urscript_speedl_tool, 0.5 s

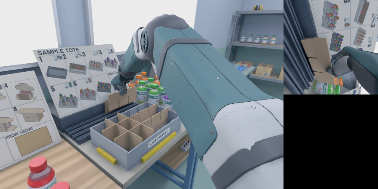R -83 323 839, 31 78 54, -81 -7 58, 0, tips 15 41 124, 21 53 125, 5 53 125. Base. Camera 412, 1 37 93, 100 -3 0

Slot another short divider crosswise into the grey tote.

speedl(in_tool([-0.062, 0.008, -0.078, 0.00, 0.00, 0.00]), a=5)
rq_move(255)
set_thumb([0.000, 0.000, 0.000])
set_index([0.000, 0.000, 0.000])
set_middle([0.000, 0.000, 0.000])
set_base([0.000, 0.000, 0.000])
